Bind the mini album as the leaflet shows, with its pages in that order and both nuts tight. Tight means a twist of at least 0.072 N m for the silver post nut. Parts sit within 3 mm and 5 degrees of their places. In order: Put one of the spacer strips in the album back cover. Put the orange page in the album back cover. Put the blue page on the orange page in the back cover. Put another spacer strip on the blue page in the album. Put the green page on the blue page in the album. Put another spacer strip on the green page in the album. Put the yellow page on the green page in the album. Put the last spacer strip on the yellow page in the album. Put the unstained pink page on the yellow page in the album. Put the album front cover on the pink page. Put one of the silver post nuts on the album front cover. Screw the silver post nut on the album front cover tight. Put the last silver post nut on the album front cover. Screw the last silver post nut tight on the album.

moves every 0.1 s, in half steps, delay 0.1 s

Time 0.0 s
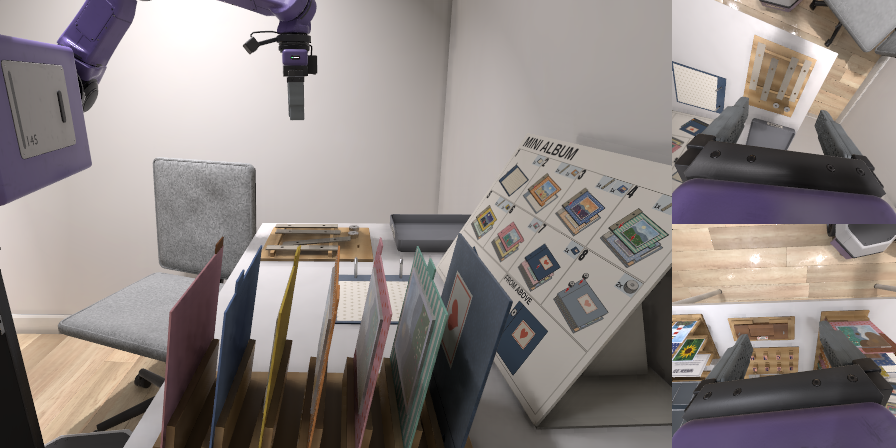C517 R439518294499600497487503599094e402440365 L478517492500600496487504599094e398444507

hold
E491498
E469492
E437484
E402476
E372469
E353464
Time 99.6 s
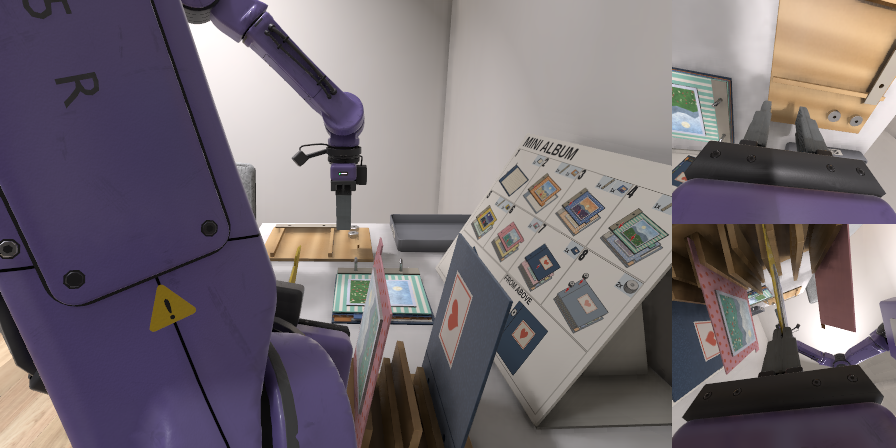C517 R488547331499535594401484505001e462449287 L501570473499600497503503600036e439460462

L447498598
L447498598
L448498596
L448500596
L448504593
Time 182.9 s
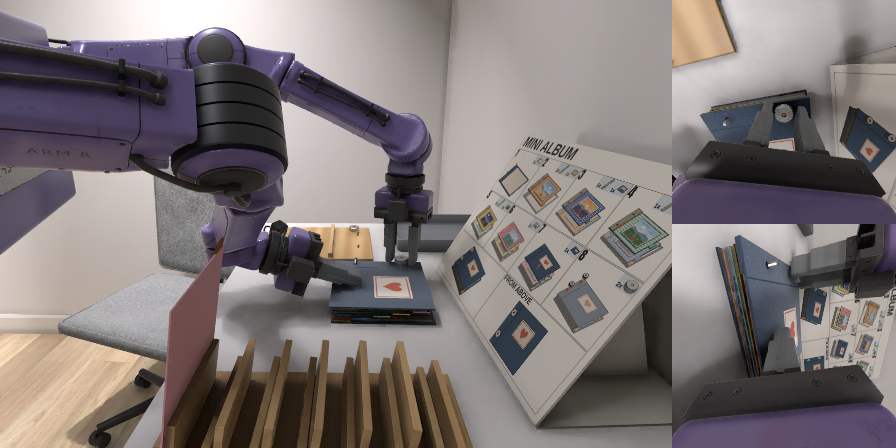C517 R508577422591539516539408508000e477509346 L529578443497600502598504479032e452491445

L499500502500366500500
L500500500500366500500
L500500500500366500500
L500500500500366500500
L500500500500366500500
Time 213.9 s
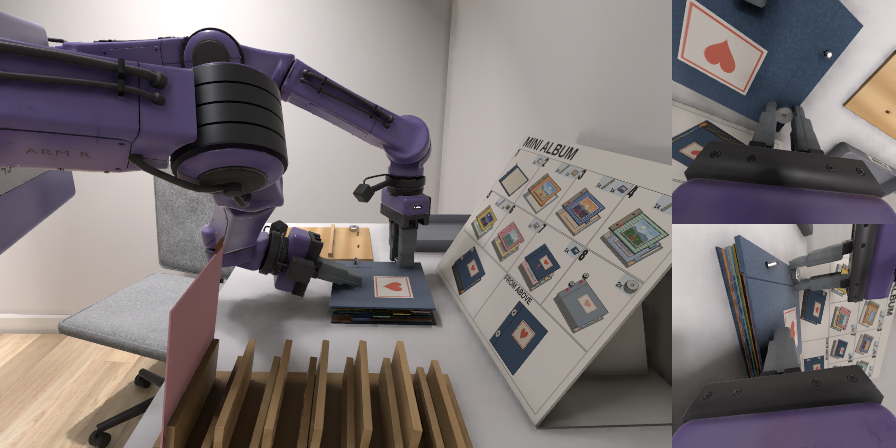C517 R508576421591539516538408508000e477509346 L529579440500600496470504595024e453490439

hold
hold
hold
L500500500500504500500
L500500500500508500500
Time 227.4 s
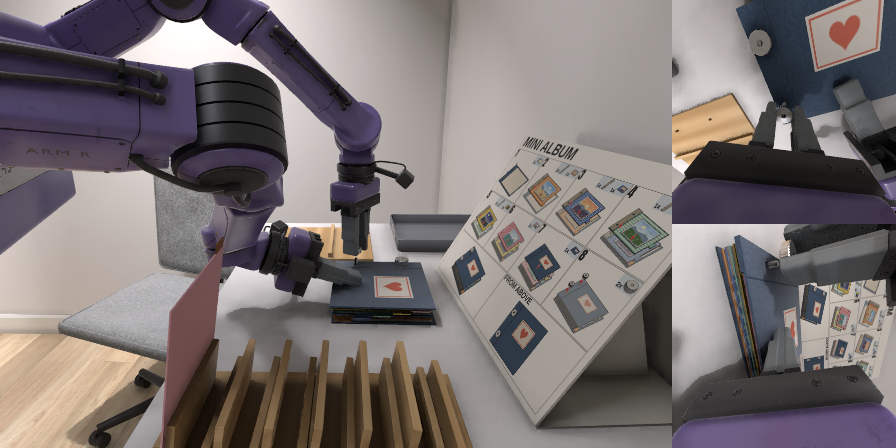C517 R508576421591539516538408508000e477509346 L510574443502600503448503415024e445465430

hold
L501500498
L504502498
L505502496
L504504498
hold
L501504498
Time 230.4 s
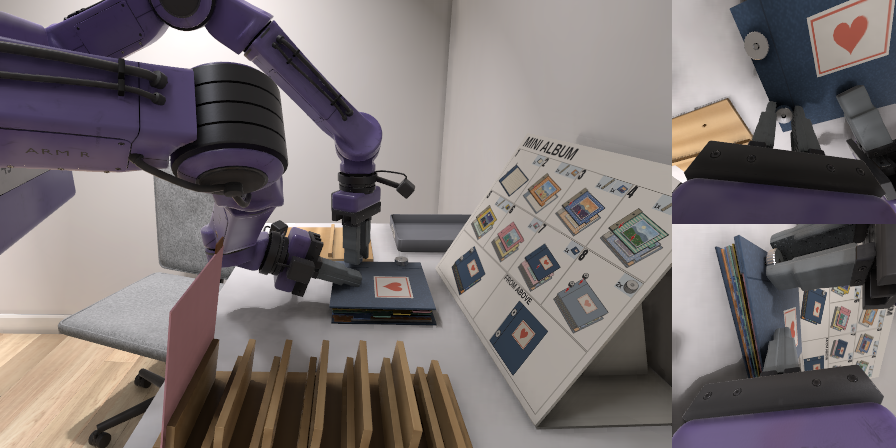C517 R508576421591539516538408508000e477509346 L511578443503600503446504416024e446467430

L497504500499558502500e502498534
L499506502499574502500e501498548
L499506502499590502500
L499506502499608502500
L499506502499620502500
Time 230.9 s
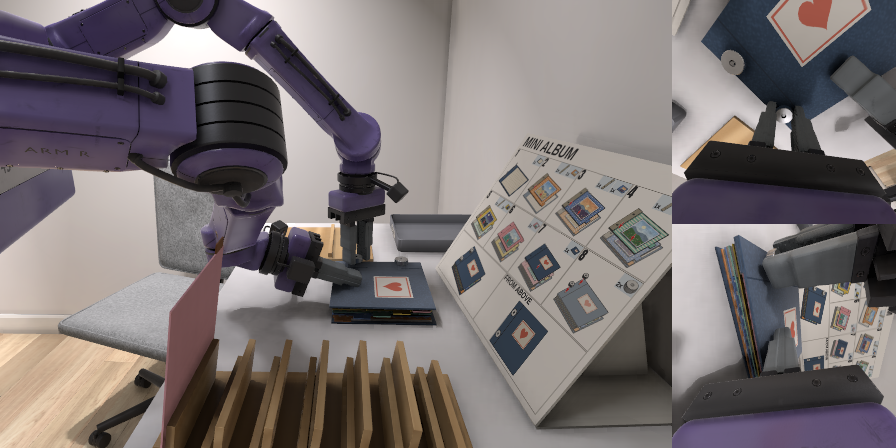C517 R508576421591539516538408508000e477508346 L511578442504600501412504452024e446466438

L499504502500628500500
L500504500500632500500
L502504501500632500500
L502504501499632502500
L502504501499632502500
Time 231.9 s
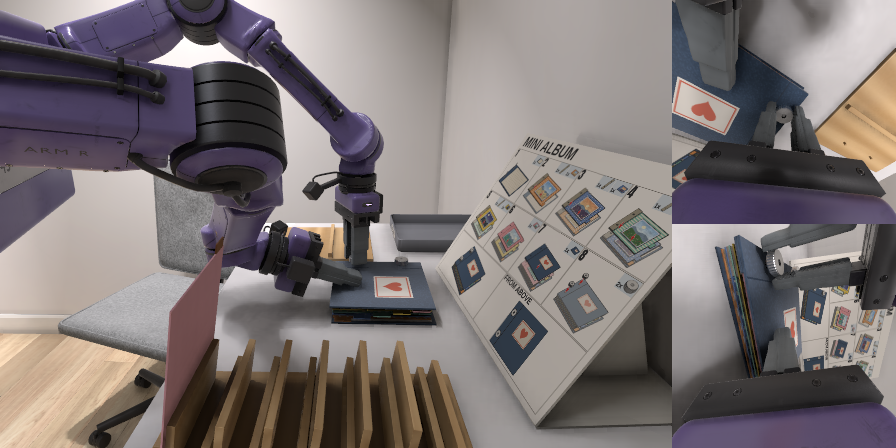C517 R508576421591539516538408508000e477509346 L508578441499600497484503599024e444471456

L503502500499632502500
L503502500499632502500
L504502498500632500500
L504502498498632499500e493530542
L502502497498632499500
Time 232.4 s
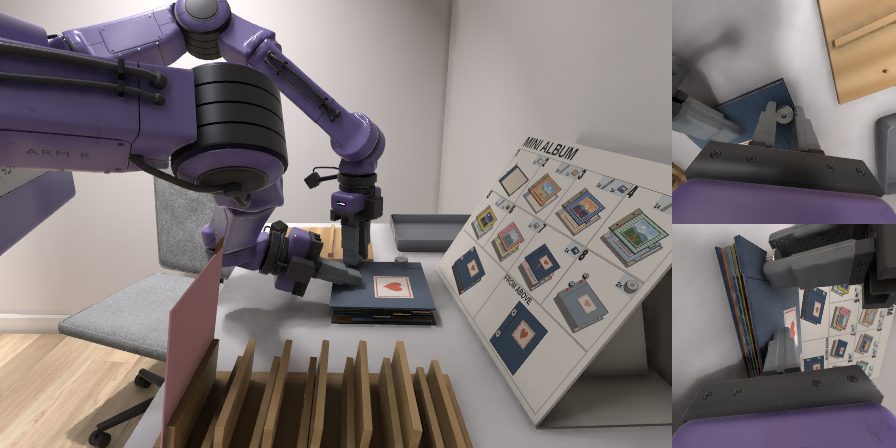C517 R508576421591539516538408508000e477509346 L507578442496600499572504569024e443476464

L501502498497632500500
L501502498497632500505
L501502498499632502500e493534530
L501502498500632500500
L501502498500632500500
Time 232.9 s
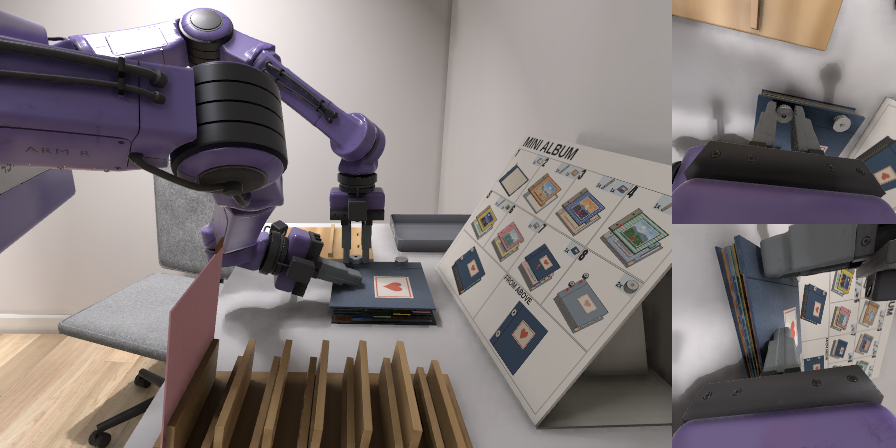C517 R508576421591539516538408508000e477508346 L508578444496600502598504480024e441482471

L501502498497632500500
L501502498499632502500e493534522
L501502498499622502500
L501502498498610499500
L501502498498588499500
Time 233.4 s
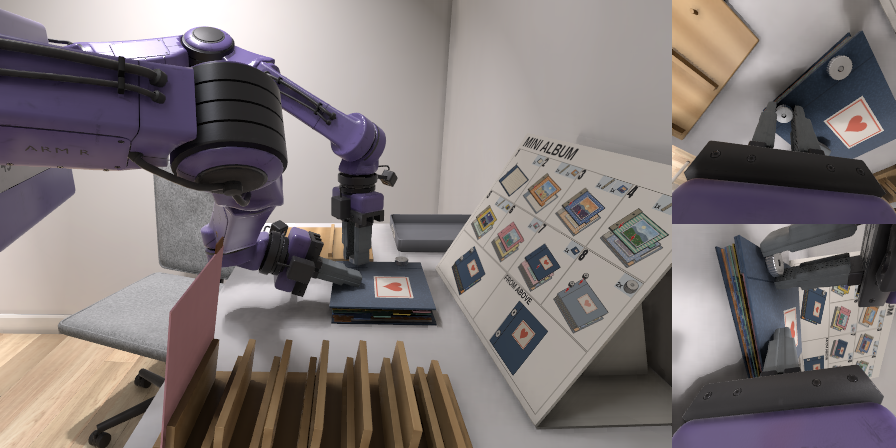C517 R508576421591539516538408508000e477508346 L509578444499600504541504409024e440488475

L500502500498566499500
L500502500499540502500
hold
hold
hold
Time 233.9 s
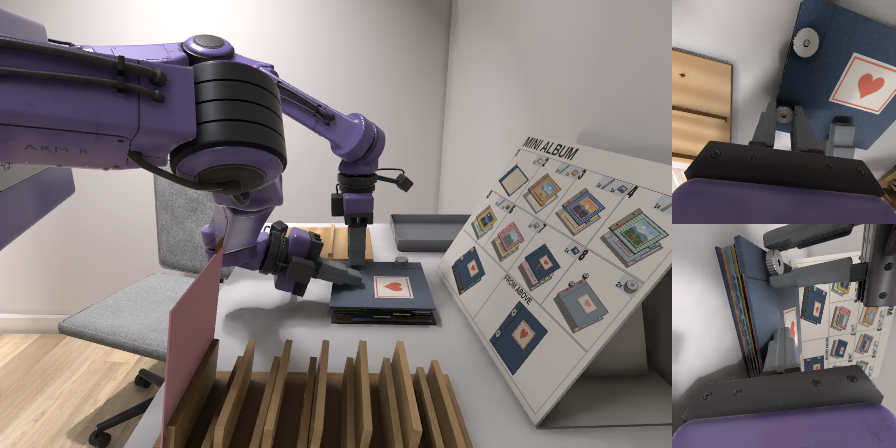C517 R508576421591539516538408508000e477508346 L510578444500600504504504400024e440490476

hold
L500502500500500500514
L500502500500500500508
hold
hold
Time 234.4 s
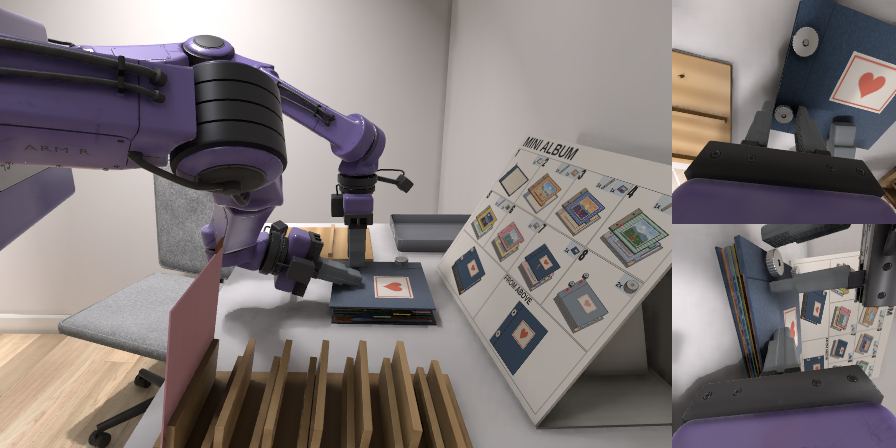C517 R508576421591539516538408508000e477508346 L510579444500600504503504400032e440490476

L501500498500488500500
L501500498500466500500e500500500
L501500498500434500500
L500500500500402500500
L500500500500380500500
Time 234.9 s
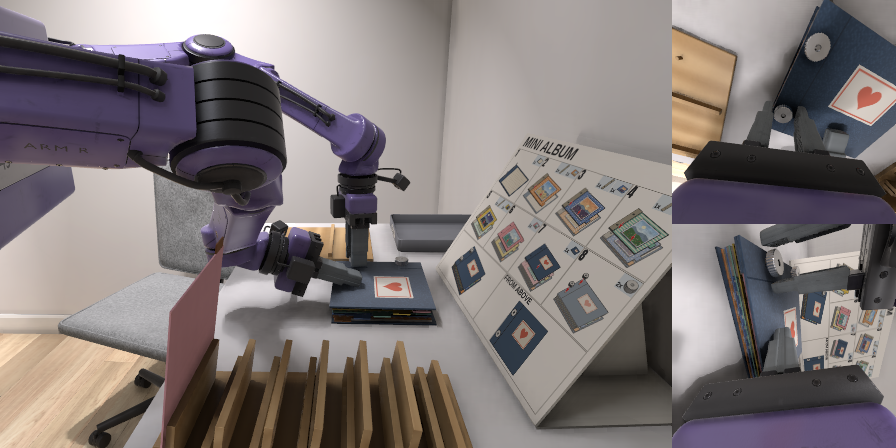C517 R508576421591539516538408508000e477508346 L509579444499600504535504406032e440488475

L502500501500370500500
L502500501500368500500e504472481
L502500501500366500500
L500500500502366501500
L500498500502366501500e506470475
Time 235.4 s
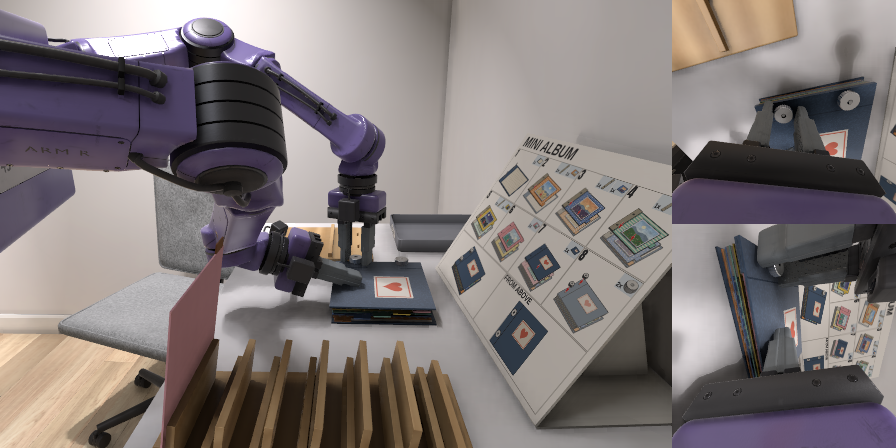C517 R508576421591539516538408508000e477508346 L508579444497600501597504476032e441482471

L500500500502366501500
L502500501500366500500
L500500500500366500500
L500500500500366500500e505472466
L500500500502366501500
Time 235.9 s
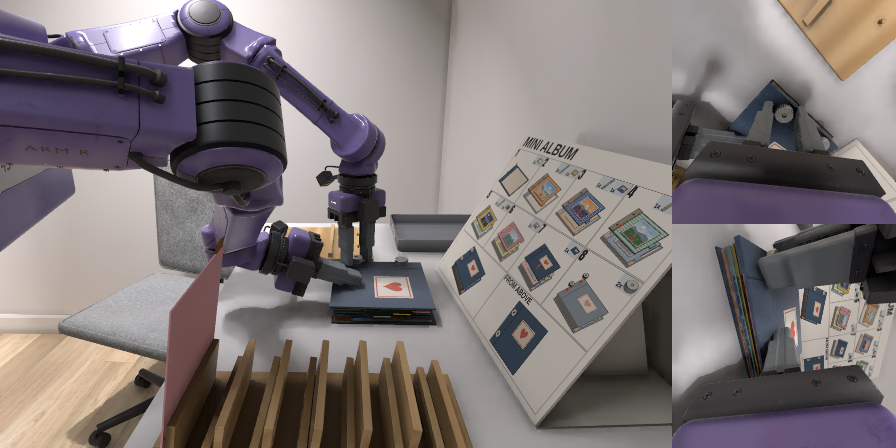C517 R508576421591539516538408508000e477508346 L507578442497600498573504568032e443475464

L500500500500366500500
L502500501500366500500
L502500501500366500500e505478459
L502500501502366501500
L500500500502366501500
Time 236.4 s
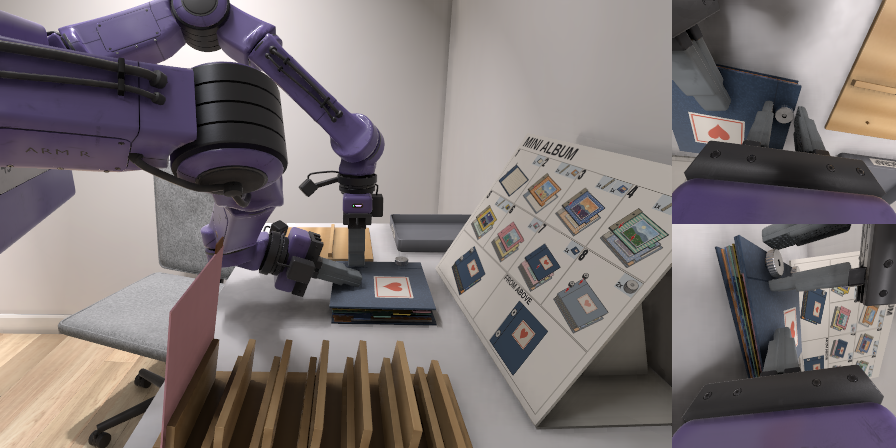C517 R508576421591539516538408508000e477509346 L508578441499600496482504598032e445470455

L501500498500366500500
L501500498500368500500e504488458
L500500500500368500500
L500500500500368500500
L500500500501366498500
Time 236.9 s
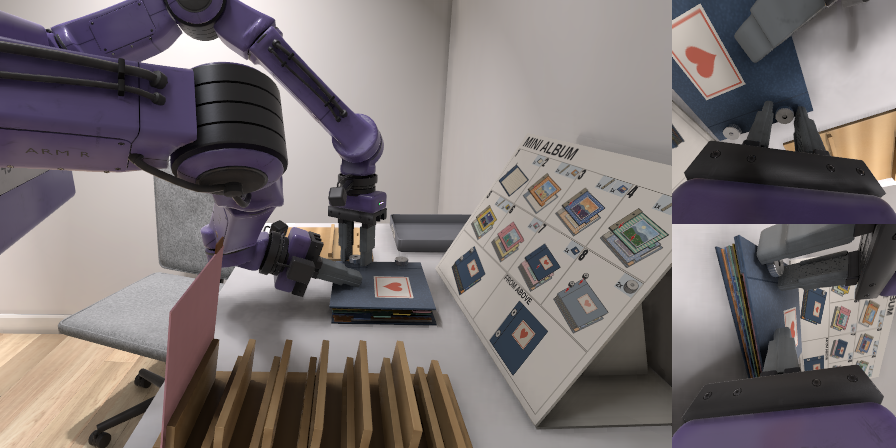C517 R508576421591539516538408508000e477509346 L510578441502600498408503539032e446468446

L500500500501366498500
L499502502502366501500
L500500503500366500500e501502461
L502500501500376500500
L502500501500390500500
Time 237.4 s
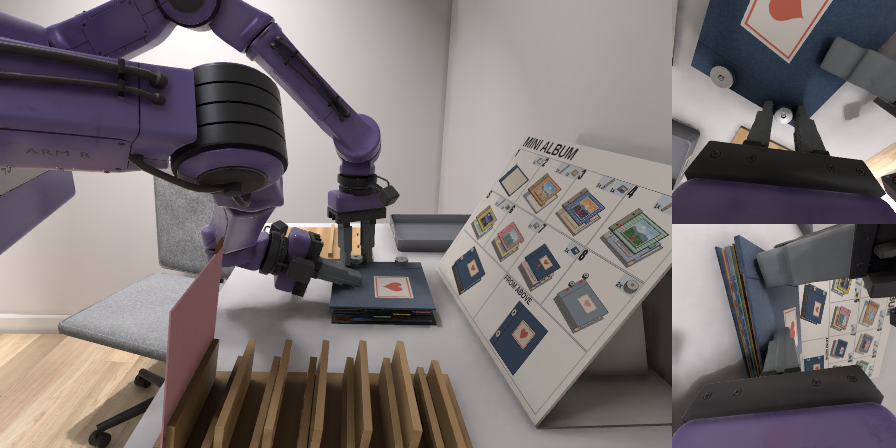C517 R508576421591539516538408508000e477509346 L511579442503600501417503445032e446467436

L500500500500416500500
L500500500500442500500
L500500500500466500500
hold
hold
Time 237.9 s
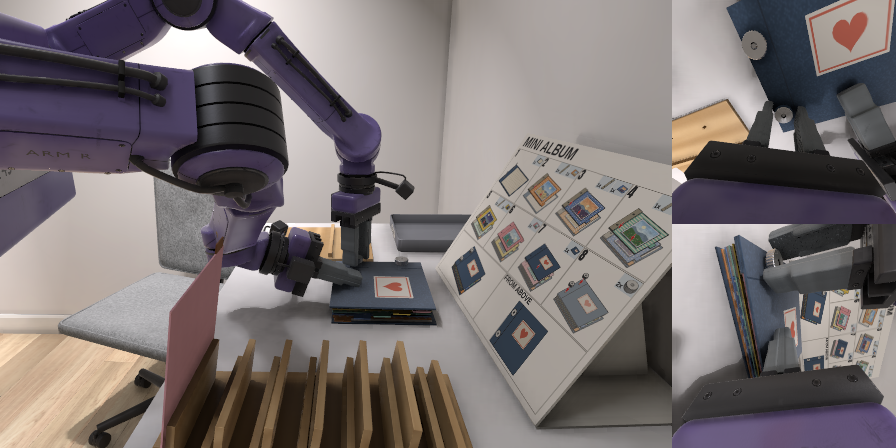C517 R508576421591539516538408508000e477509346 L511578443502600502448503415032e446467432

hold
L500502500500500500495
hold
L500500500500500500495
L500500500
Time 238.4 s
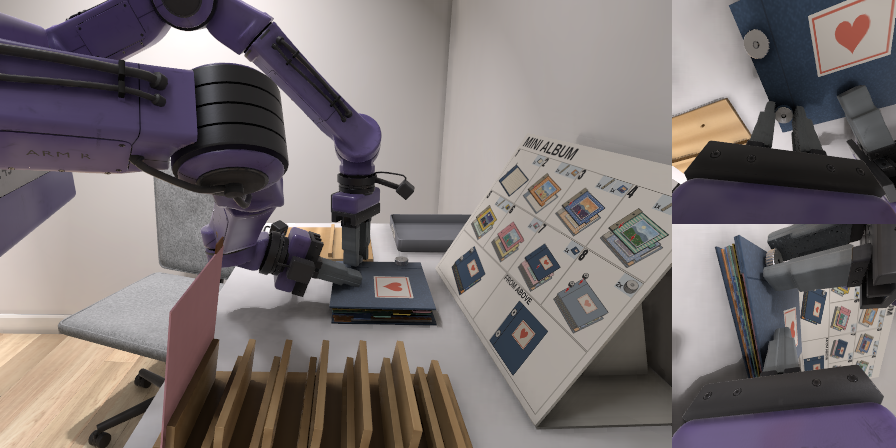C517 R508576421591539516538408508000e477509346 L511578443502600502448503414024e446468432

L500500500500500500495
hold
L500500500500512500500
L500500500500534500500
L500500500500566500500
L500500500500596500500
L500500500500616500500
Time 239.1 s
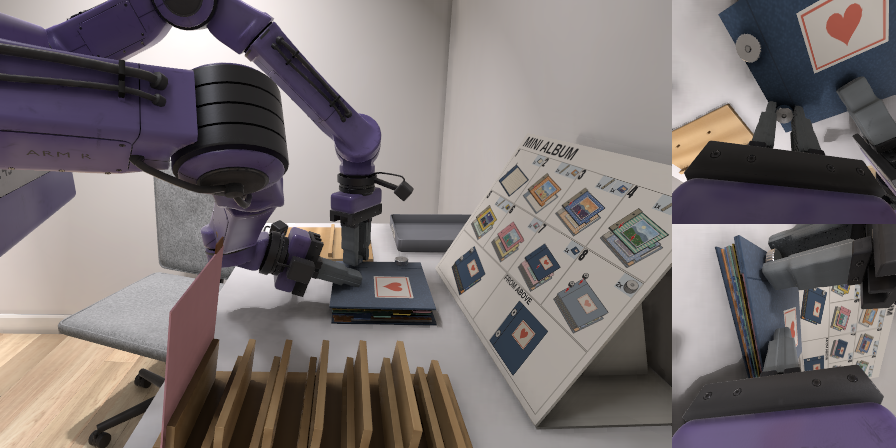C517 R508576421591539516538408508000e477509346 L511578443503600502430504429024e446467434

L500500500500626500500
L500500500499630502500
L501500498499632502500e499504552
L501500498499632502500
L501500498499630502500
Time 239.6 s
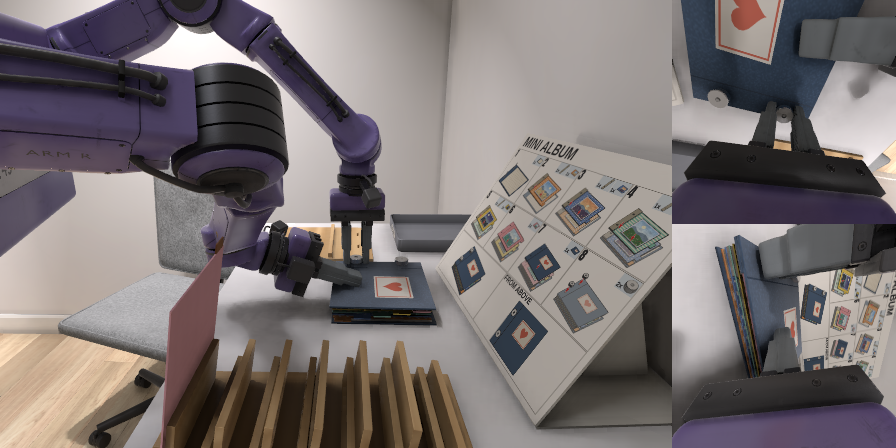C517 R508576421591539516538408508000e477509346 L510579441503600499401503515024e446467444

L500500500497630500500
L500500500497630500500
L500500500498630499500
L500500500500630500500e494516548
L500500500500630500500
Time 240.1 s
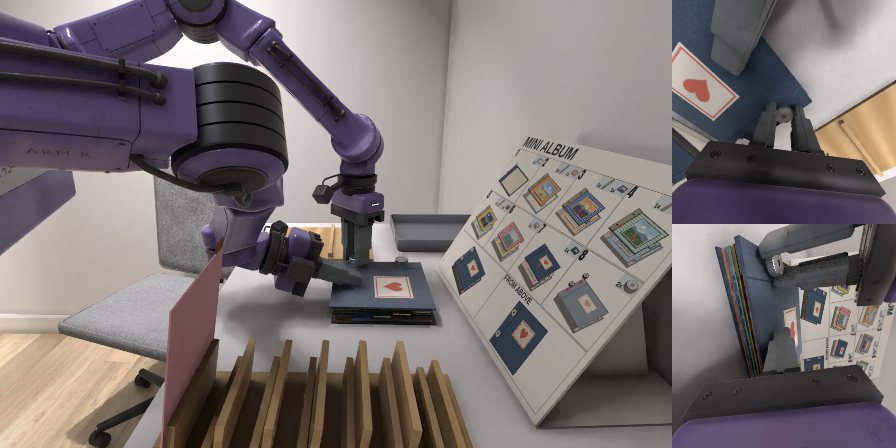C517 R508576421591539516538408508000e477509346 L509579440501600497456503590024e445469453

L501500498499630502500
L501500498499630502500
L501500498499632502500
L501500498498632499500e492528544
L501502498498630499500
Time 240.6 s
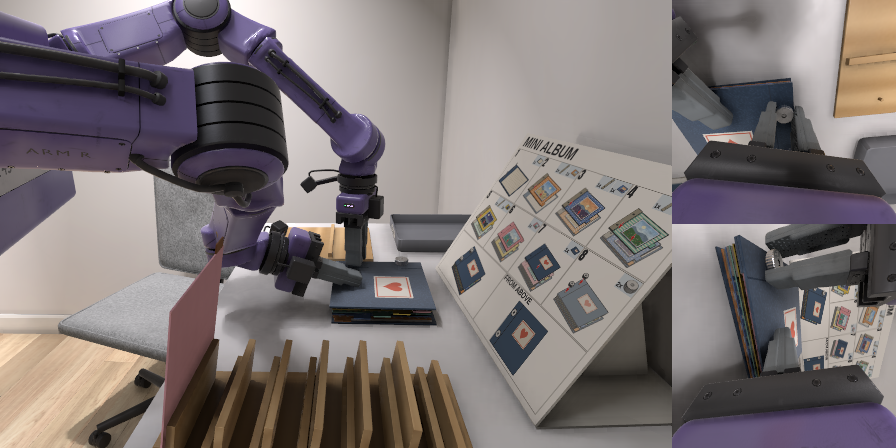C517 R508576421591539516538408508000e477509346 L507579442497600498550503587024e443474462

L501502498498630499500
L501502498499630502500
L501502498499630502500
L501500498499630502500e493534532
L501500498500630500500
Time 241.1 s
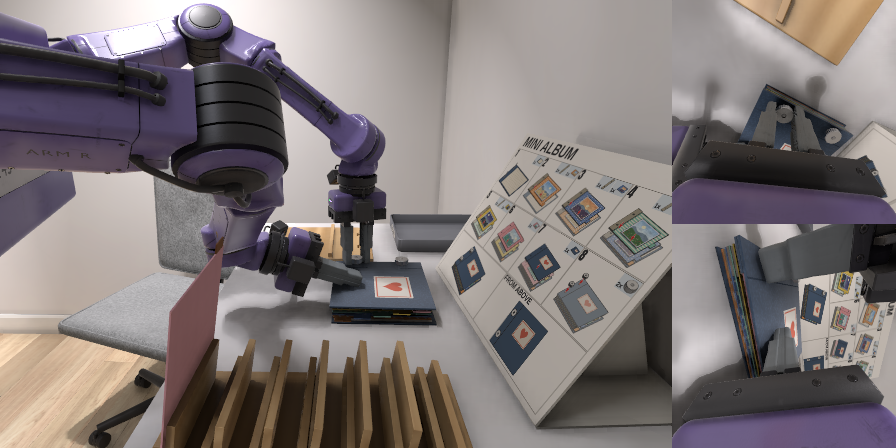C517 R508576421591539516538408508000e477509346 L507579443496600501600504508024e442481469

L500500500498632499500
L500500500498632499500
L500500500499632502500e493532522
L501500498499626502500
L501500498499616502500
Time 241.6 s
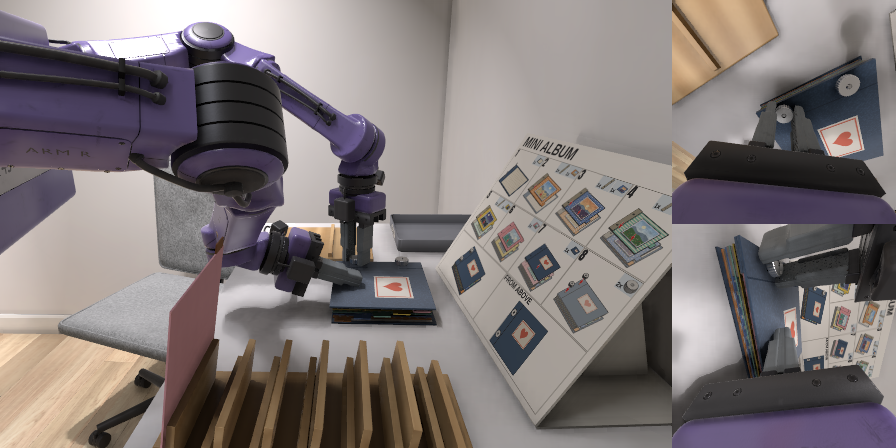C517 R508576421591539516538408508000e477508346 L509579444498600504563504422024e440487474

L501500498498598499500
L500500497498578499500
L500500497498552499500
hold
L500500497500510500500
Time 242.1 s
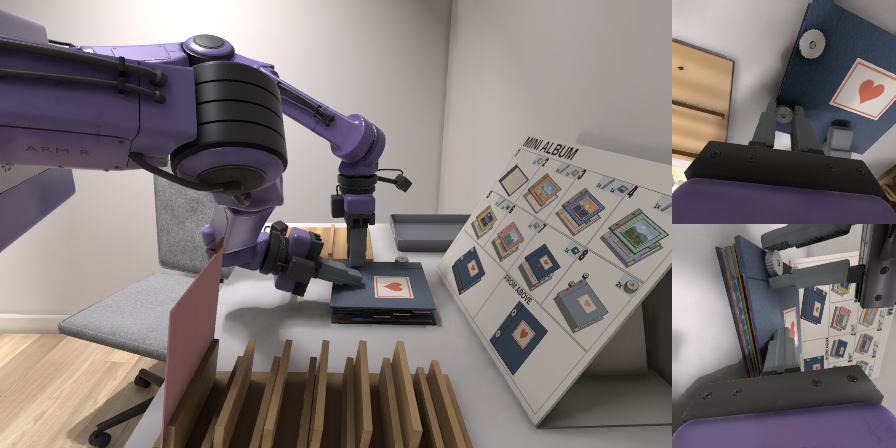C517 R508576421591539516538408508000e477508346 L510579444501600504506504400024e440490476

hold
hold
L500500497500500500514
L500500497500500500508e498508503
L500500500
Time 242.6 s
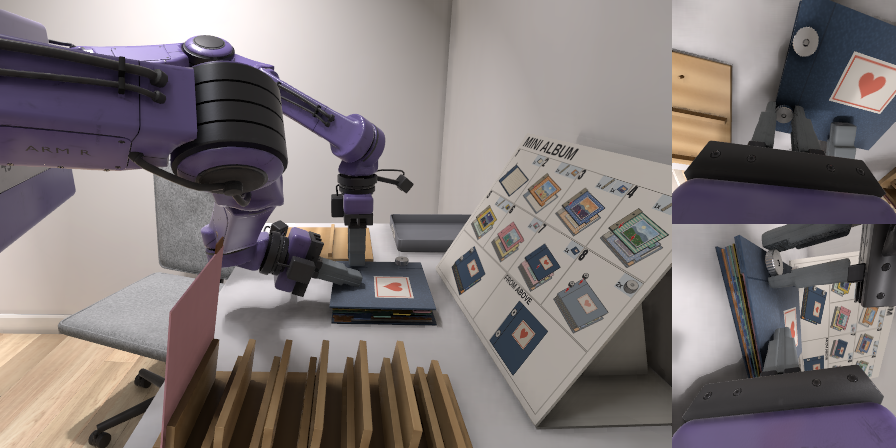C517 R508576421591539516538408508000e477508346 L510579444501600504503504400037e440490476

hold
L500500503499496502500
L502500501500476500500
L500502500500452500500
L500500500500418500500
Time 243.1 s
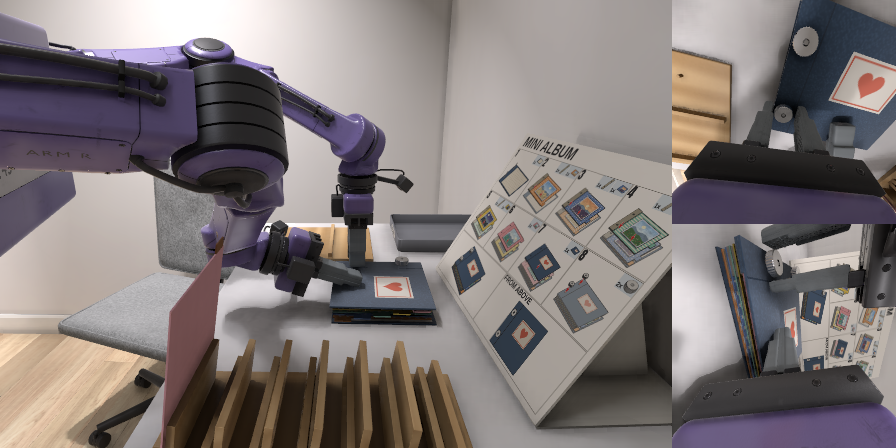C517 R508576421591539516538408508000e477509346 L510579444500600504510504401032e440490476

L500500500500390500500
L502500501500374500500e506474485
L502500501500368500500
L502500501500366500500
L500500500500366500500e507472478
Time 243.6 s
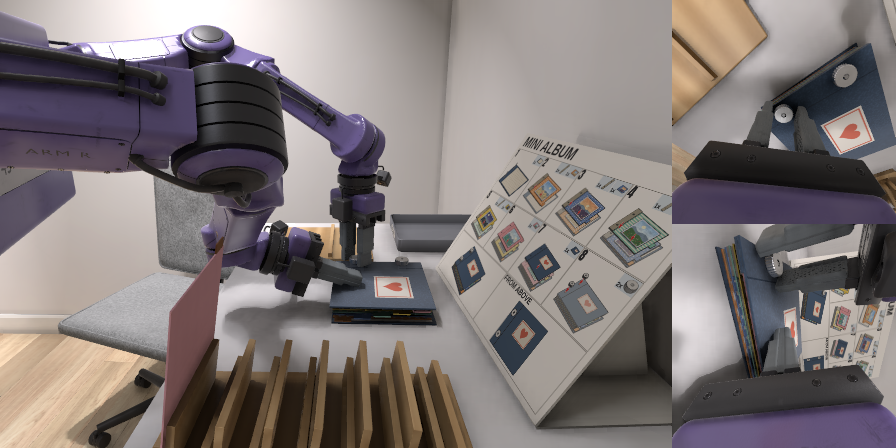C517 R508576421591539516538408508000e477508346 L509579444498600503580504440032e441484473

L500500500502366501500
L500500500502366501500
L500498500500366500500
L502500501500366500500e506472472
L500500500500366500500
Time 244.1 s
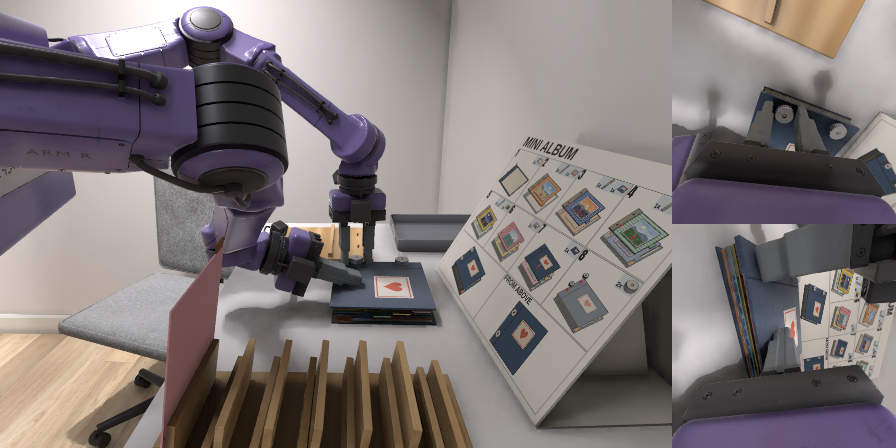C517 R508576421591539516538408508000e477509346 L507579443496600500594504535032e442477467

L500500500500366500500
L500500500500366500500
L502500501500366500500e506476462
L502500501500366500500
L500500500500366500500
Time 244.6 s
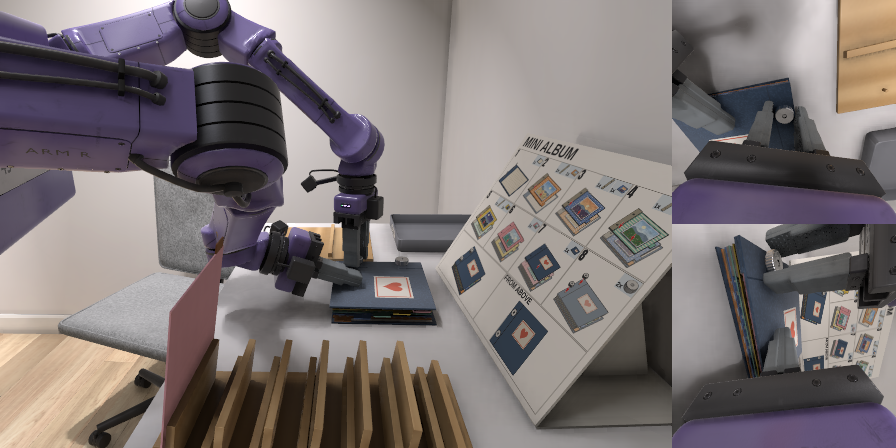C517 R508576421591539516538408508000e477509346 L508579441498600497522504598032e444472459

L500500500500366500500
L498500499500366500500e505484456
L500500500500366500500
L501500498500366500500
L500500500500368500500
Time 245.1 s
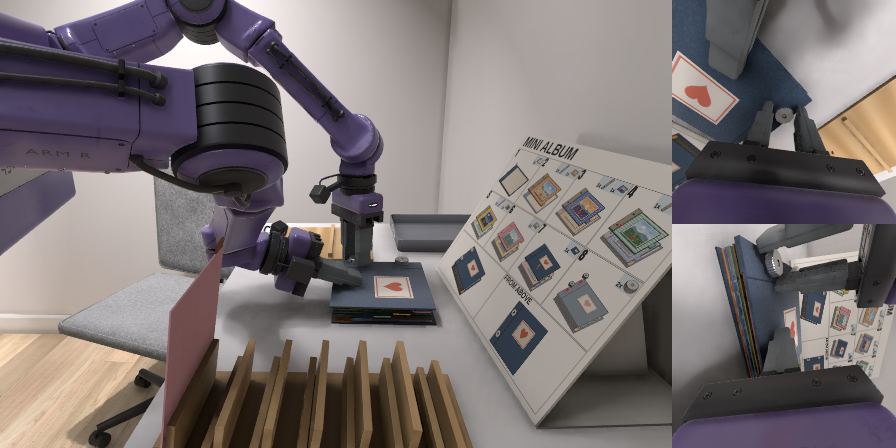C517 R508576421591539516538408508000e477509346 L509579440502600497430504571032e445468449

L503500500500368500500
L502500501500366500500
L502500501500366500500e504498458
L500500500500366500500
L500500500500370500500
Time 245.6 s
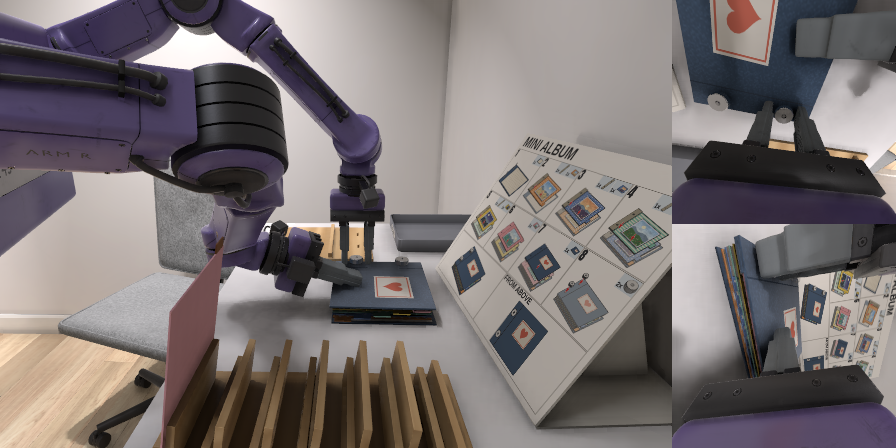C517 R508576421591539516538408508000e477509346 L511579441503600500402503480032e446467439

L500500500500384500500
L502500501500402500500
L502500501500430500500
L502500501502454501500
L500500500502476501500
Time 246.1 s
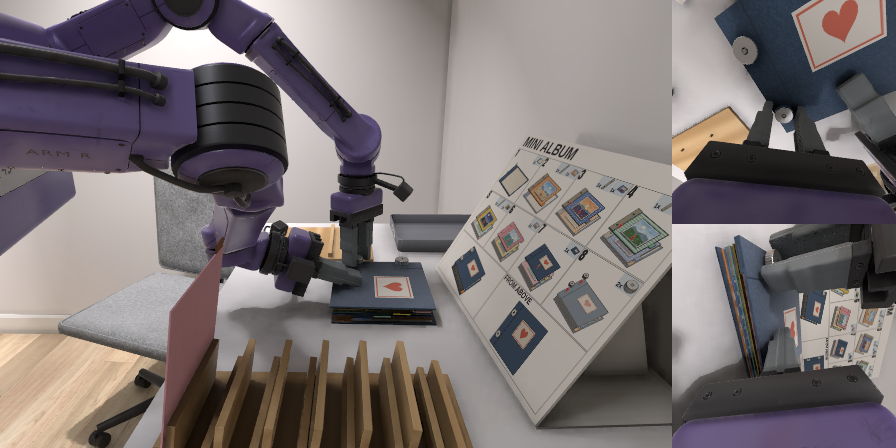C517 R508576421591539516538408508000e477509346 L511579443503600502442503418032e446468432

hold
hold
L500500500500500500495
hold
hold
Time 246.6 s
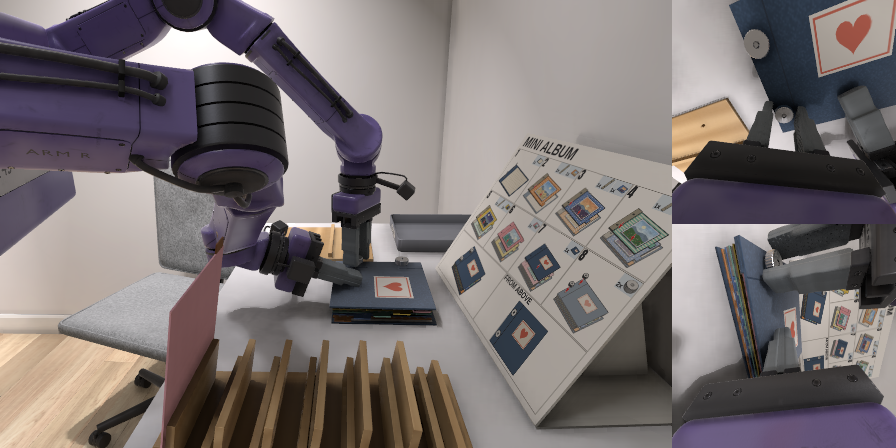C517 R508576421591539516538408508000e477509346 L511579443502600503448504414027e447468432

L500500500500500500495
hold
L500500500500500500495
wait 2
L500500500500504500500
L500500500500522500500
L500500500500548500500
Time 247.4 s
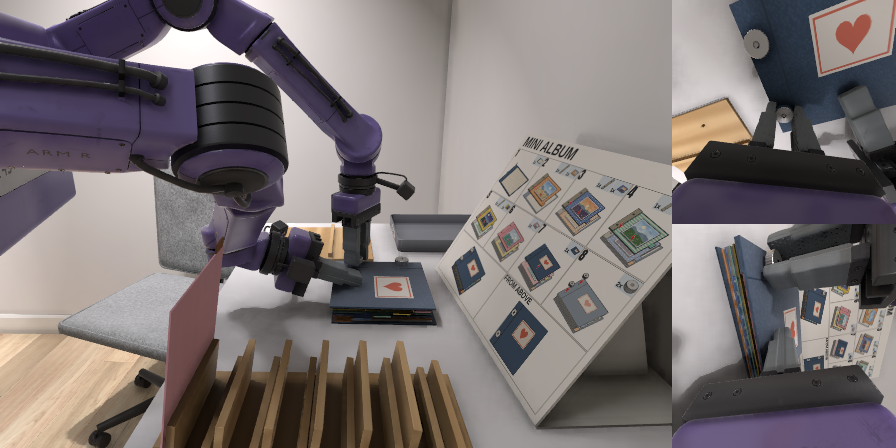C517 R508576421591539516538408508000e477509346 L511579443502600503447504415024e446468432

L500502500500582500500
L501502498498608499500
L501502498497624500500e499498549
L500502500497628500500
L500502500499630502500
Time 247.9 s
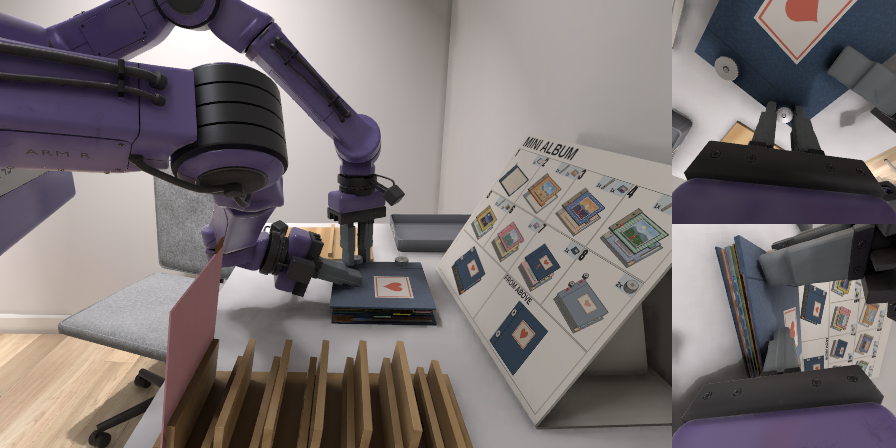C517 R508576421591539516538408508000e477509346 L511579442503600501406504467024e446467439

L500502500500630500500
L500502500500632500500
L500502500499630502500e496510552
L500502500499630502500
L500500500499630502500
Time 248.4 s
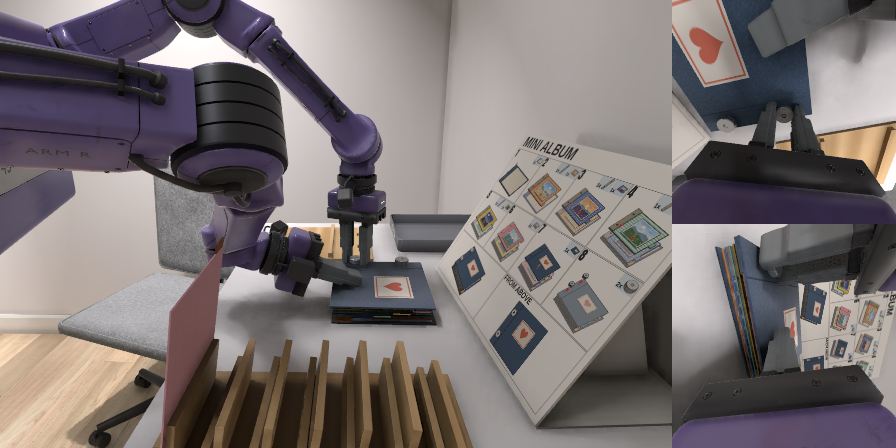C517 R508576421591539516538408508000e477508346 L510579441502600498419503559024e445468449

L500500500499630502500
L501500498499630502500
L501500498499630502500e494522548
L501500498497632500500
L501502498497632500500
